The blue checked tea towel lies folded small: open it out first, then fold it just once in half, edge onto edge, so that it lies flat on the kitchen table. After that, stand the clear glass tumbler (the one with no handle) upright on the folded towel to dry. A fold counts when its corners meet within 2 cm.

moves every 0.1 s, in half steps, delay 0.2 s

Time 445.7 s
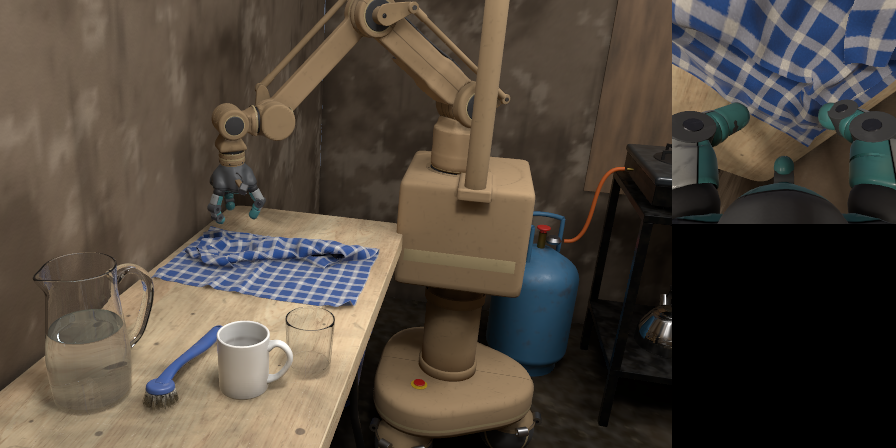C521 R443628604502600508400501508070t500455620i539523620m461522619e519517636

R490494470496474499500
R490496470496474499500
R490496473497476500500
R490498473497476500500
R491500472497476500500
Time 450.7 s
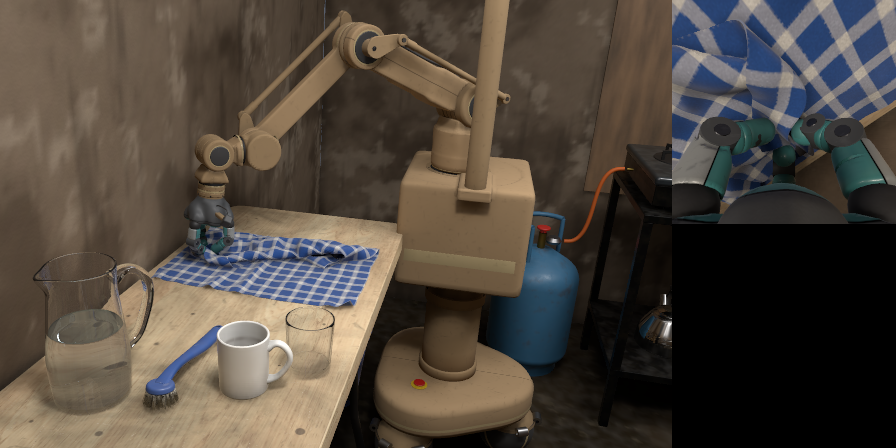C521 R431643581490599494401490496005t500486612i510506610m489506610e513533628

Rt500501501i496498499m504498499
Ri497499499m503498499
Rt500500501i498499500m502499500
Rt500498502i501501501m499500501
Rt500497503i503502503m497502503
Rt500496504i505503504m495503504
Rt500496503i506503504m495503504
Rt500496503i505503504m495503504
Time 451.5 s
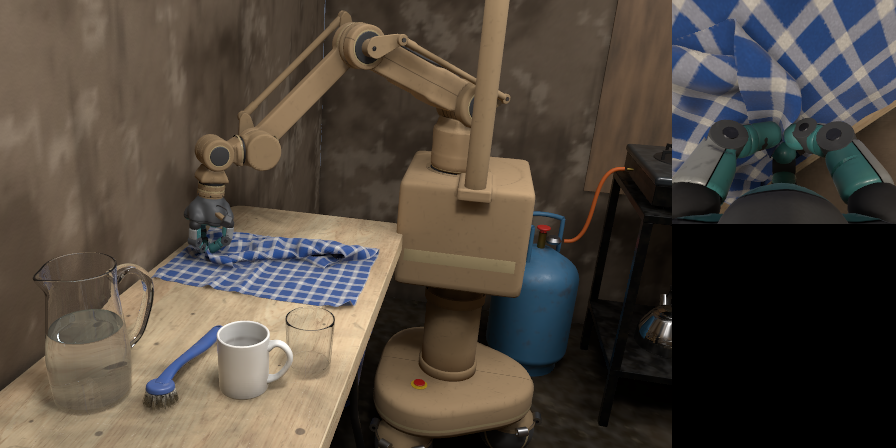C521 R431643581490599494401490496007t500485615i511507613m488507613e513533628

Rt500502499i498499499m502499499
R500500500t500509494i490494492m510494492
R500502500t500499502i502501503m498501503
Rt500499504i502501508m498501508
Ri503502509m495503509
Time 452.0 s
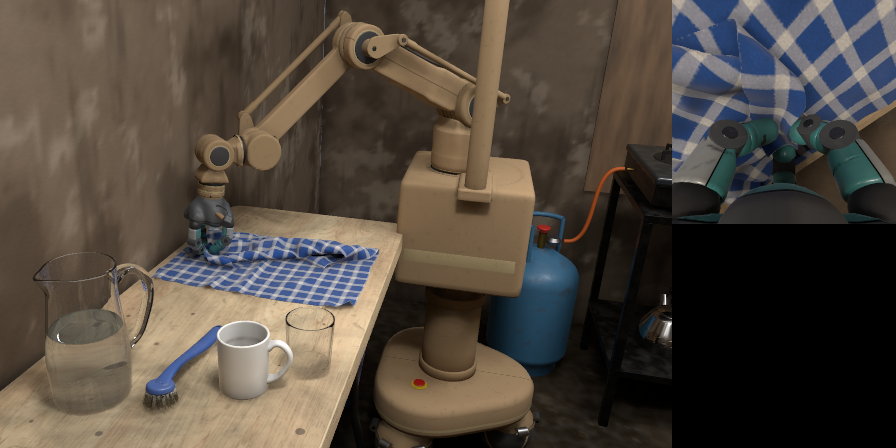C521 R431643581490599494401489496006t500486615i511506614m488507614e513533628

Rt500502502i498499503m495503501
Rt500505500
Rt500506499i496498498
Rt500506499
Rt500505499
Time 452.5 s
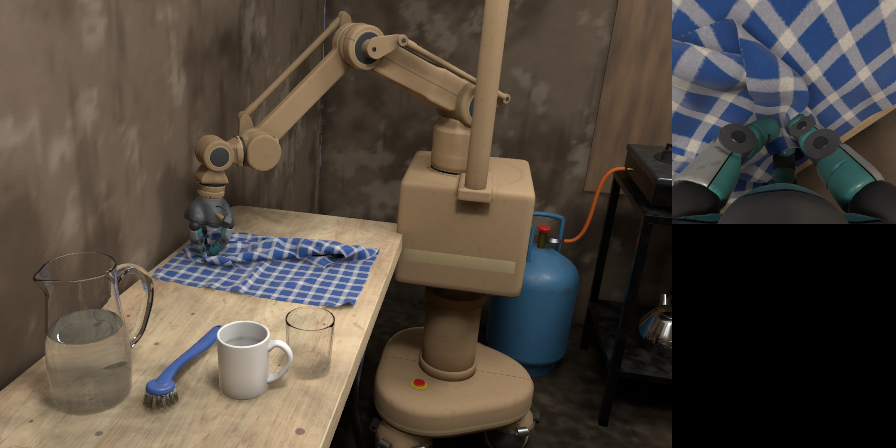C521 R431643581490599494401490496012t500486620i513508622m483510620e513533628

Rt500504498
Rt500504498
hold
Ri503502502
hold
Rt500503498i502501501
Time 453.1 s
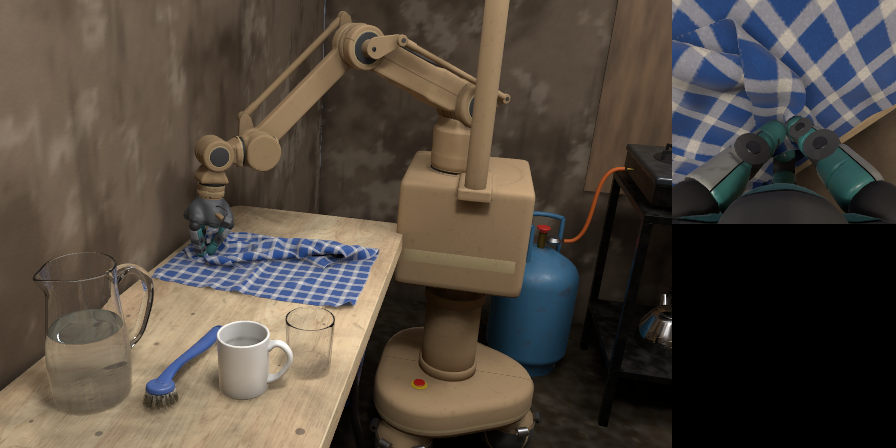C521 R431643581490599494401490496010t500493618i514508622m481511620e513533628

R500496500
R499494499t500501500
R499490496t500499501
R498486493
R497482492t500501500
R496482493i498499499m502499499
R496482493t500508495i488493492m511494493
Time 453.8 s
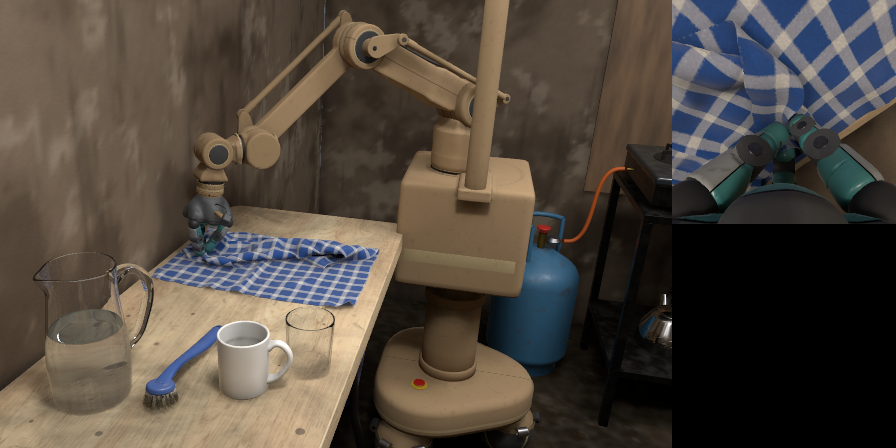C521 R430641580490599494401490496010t500493618i515508623m480511620e514533628

R497482492t500514489i478487483m519489485
Rt500517485i474485477m521488481
R499496499m517490484
R500498500t500517485i475486477m517490485
Rm518490486
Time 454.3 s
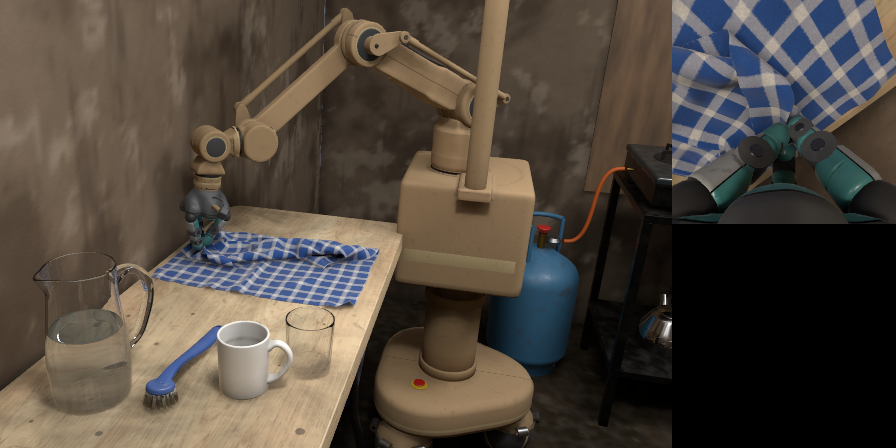C521 R429637578490599494401490496002t500495617i512507621m487508616e514532627

hold
Ri476486477m518490485
Rt500518484
hold
R499500499500502500500
R493500490500506503500
R487498485500510503500
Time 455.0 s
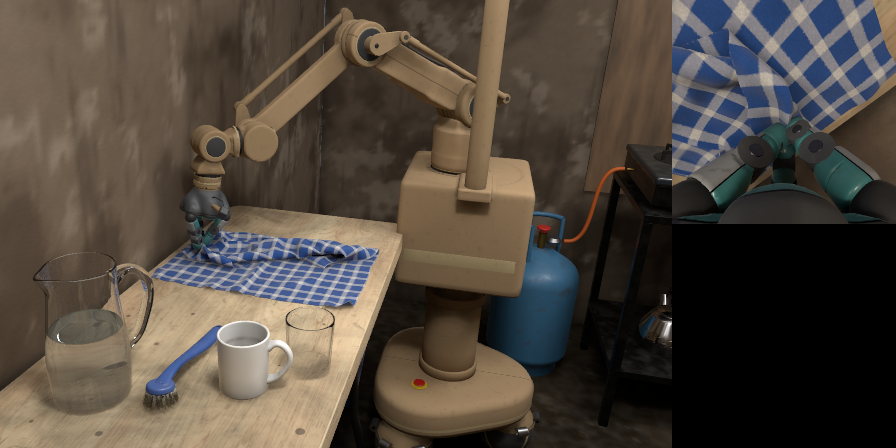C521 R429637578490599493401490496001t500494617i511507621m488507617e514532627

R487498482500512503500
R487500482500512503500
R487500482500512503500
R486498483500512503500
R487498485499512504500m518490484
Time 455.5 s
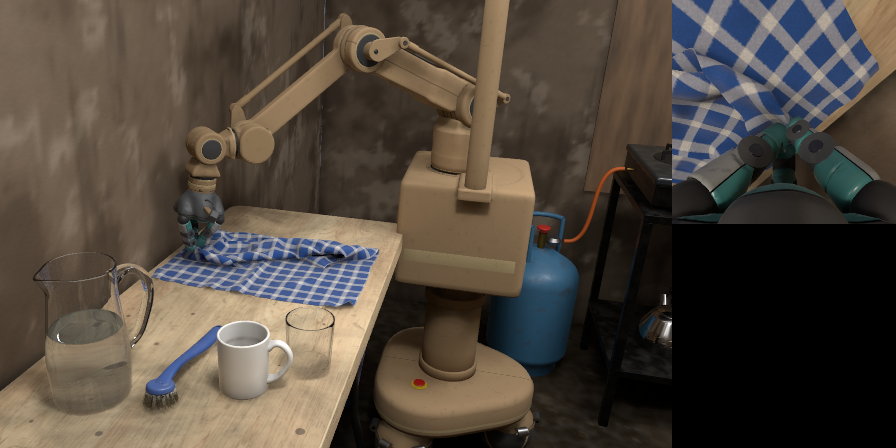C521 R426637574487599495401487505001t500494617i511507621m488507617e514535626

R486498483499512504500
R487500482499512504500
R487500482500512503500
R487498482500512503500
R487498482500512503500
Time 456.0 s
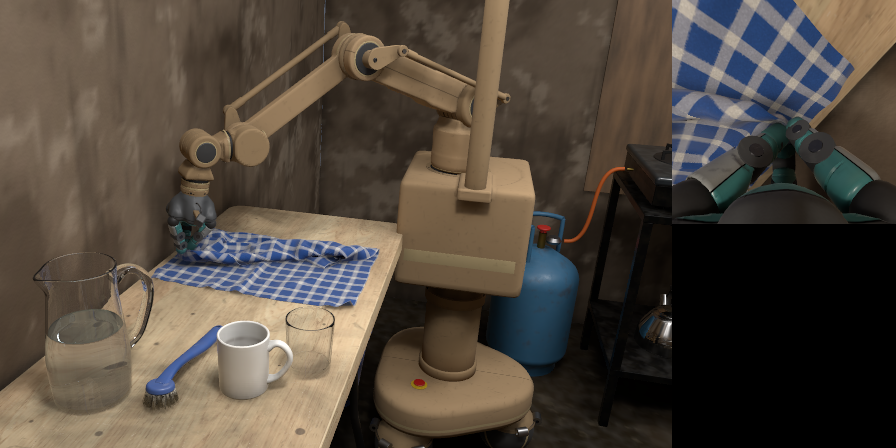C521 R422637569483599496403484517001t500494617i511507621m488507617e513540623

R488500483500510503500
R490500487500508503500
R493500493500506503500
hold
hold
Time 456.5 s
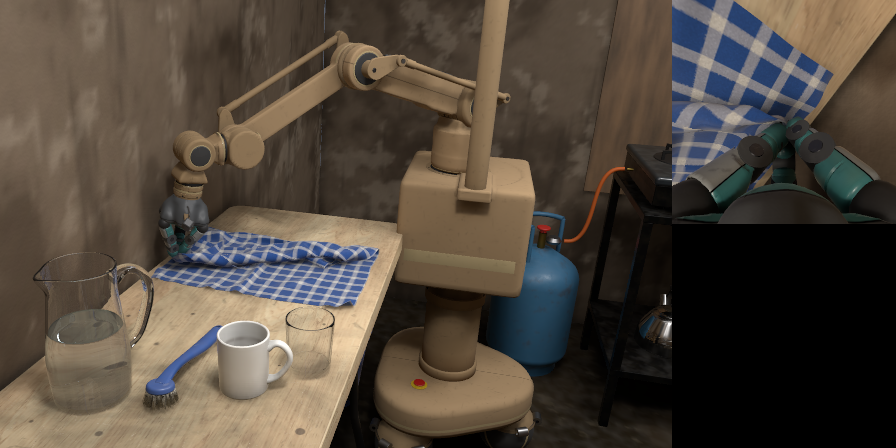C521 R419637566481598498405483525001t500494617i511507621m488507617e513544621

R501498501
hold
hold
hold
R496502493500500503500
R491504486501500504500
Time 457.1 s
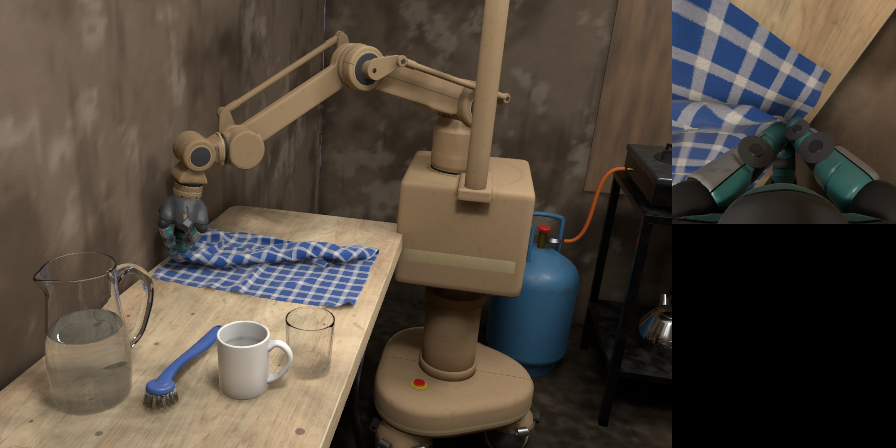C521 R419637566481598498405482526001t500494617i511507621m488507617e513544621

R488506480502500507500
R490508482502500507500
R490506482502500507500
R491504483500500506500
R494502489
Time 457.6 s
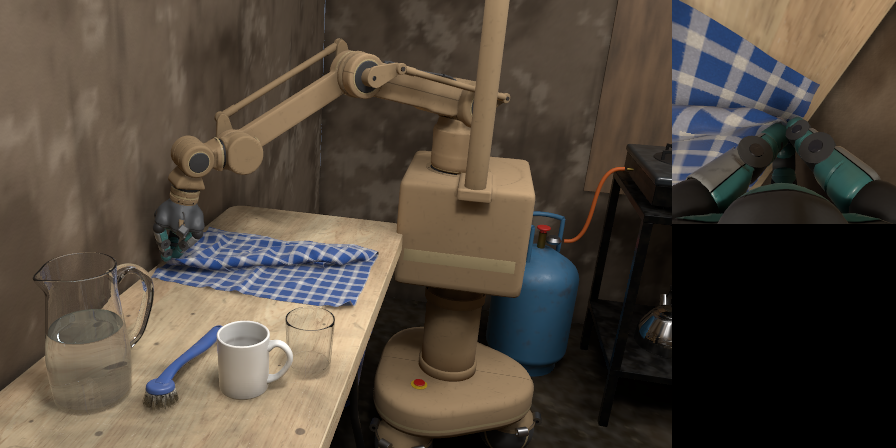C521 R417639562476597499406477525001t500494617i511507621m488507617e513548619

R499500499500500503500
hold
R500500500
R500500500
Rt500517484
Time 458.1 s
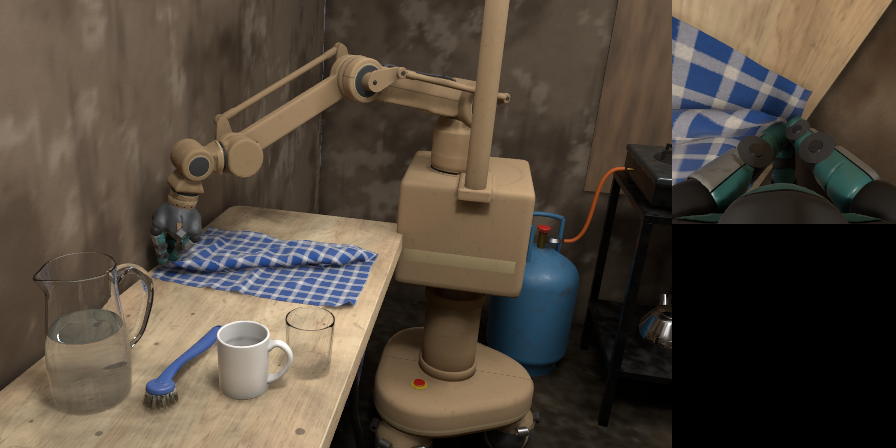C521 R415639560474596499407475525001t500494617i511507621m488507617e513551618

R501500501t500510491i483490485m511493490
R500502500t500495499i499499495m499501498
R500504500t500481503i511506499m489506502
R503502500t500478503i512507499m487507503
Rt500481502i515509500m488507503
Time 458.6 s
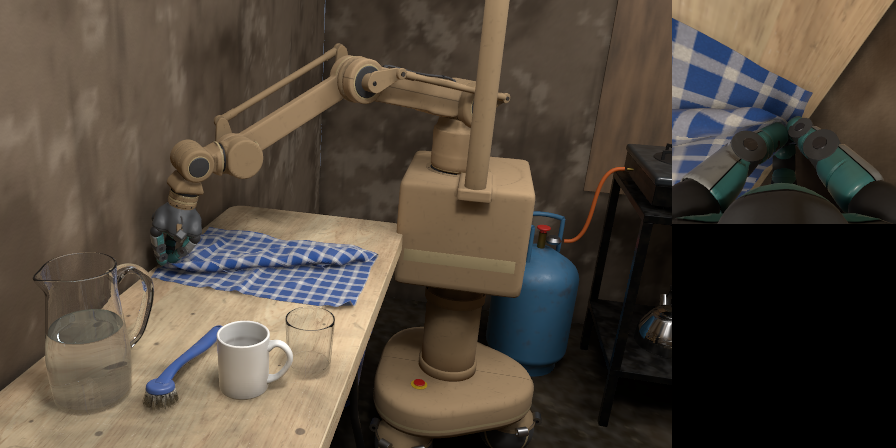C521 R415640560474597499407475525006t500489617i512507619m486508617e513551618

R503498500t500491501i508505501m494504502
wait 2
Rt500501500
R500496500
R503494500
R503492500
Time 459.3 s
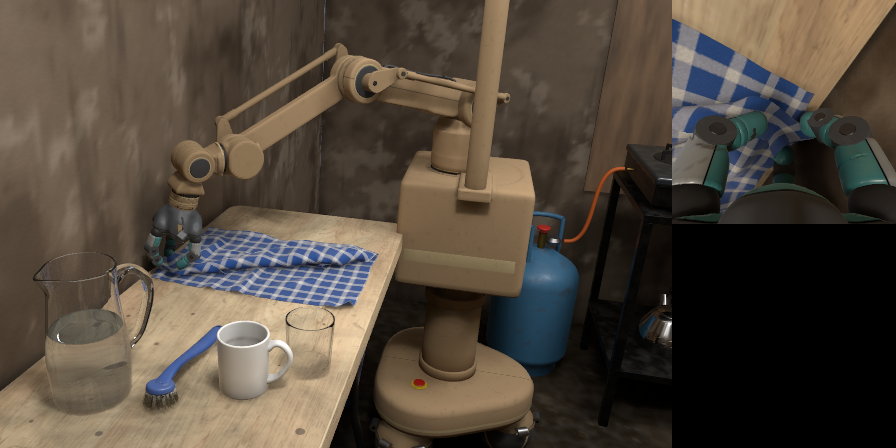C521 R416640560474597499407475525035t500472620i524514620m476514620e513551618

hold
R500496500
hold
hold
R507476501501498499500t500498500i501501500m499501500
R514454503501496499500t500495500i504502500m496502500
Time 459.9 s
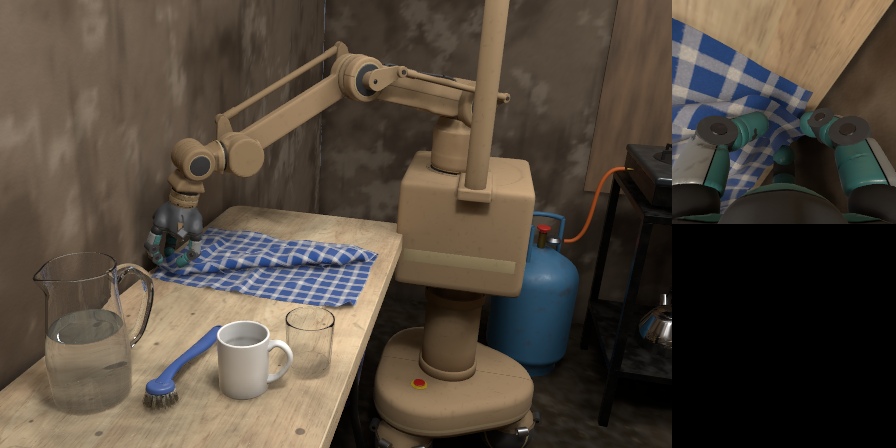C521 R416639560474597499407475525035t500473620i524514620m476514620e513550618

R521442504501496499500t500492500i507504500m493504500
R524446504501494499500t500489500i509505500m491505500
R534456505503486497500t500489500i510506500m490506500
R547468509504480496500
R562478513506474494500
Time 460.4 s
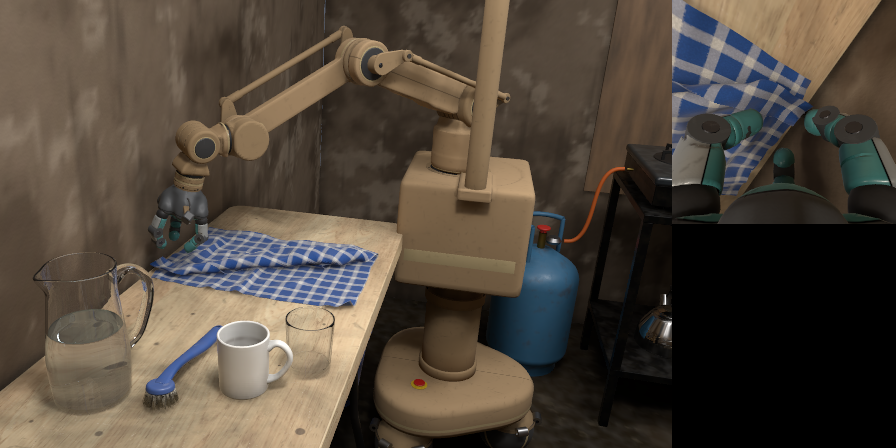C521 R420629560475597499405476522047t500466620i529517620m471517620e516540619

R571486516507468493500t500498500
R578490517508466491500
R578492517508468491500
R578494517507468493500
R579494516506466491500
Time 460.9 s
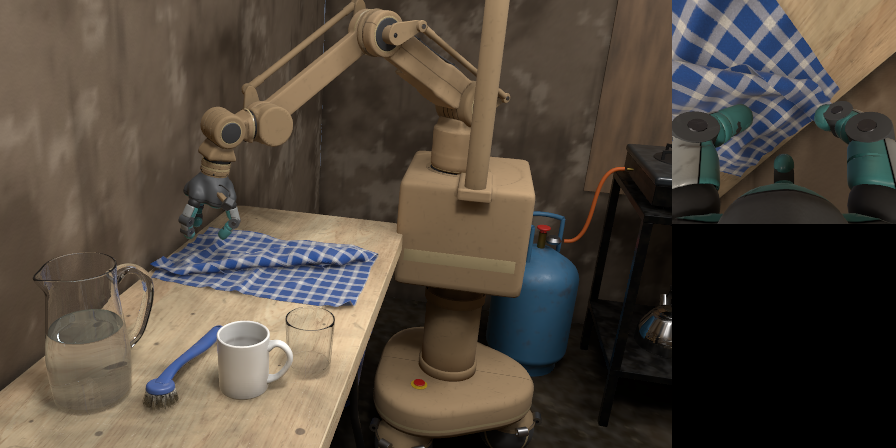C521 R436623564480598499402480497063t500458620i536521620m464521620e523524621

R581496514506466491500
R581498514506466491500
R579500513504466490500
R581502512503466491500
R581502512503466491500
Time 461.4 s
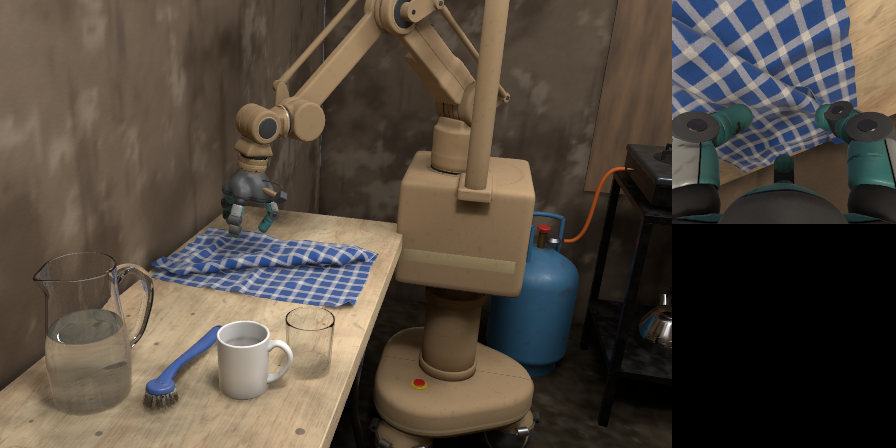C521 R459622568487599499408487464064t500458620i537521620m463521620e533510624

R579502513503466491500
R579502513503466491500
R581502512504466493500
R581502512506466491500
R574502510504470493500
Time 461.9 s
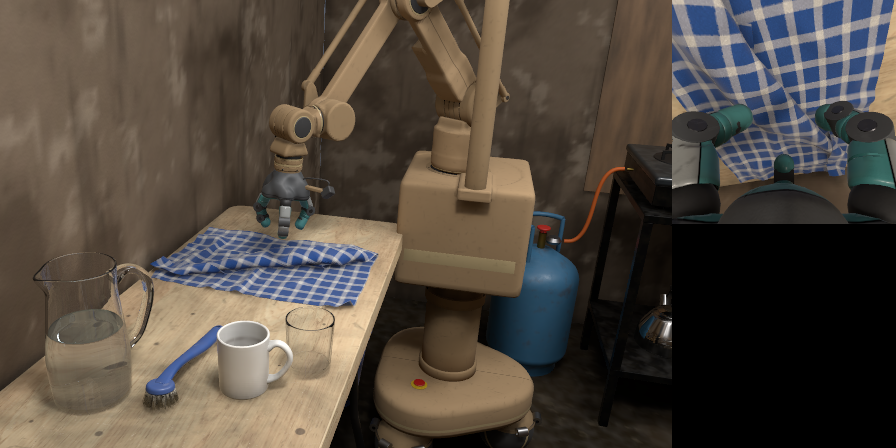C521 R477623571494600498420493440064t500458620i537521620m463521620e539504626

R558500509501476493500
R543500508503482494500
R523500505501490496500
hold
hold
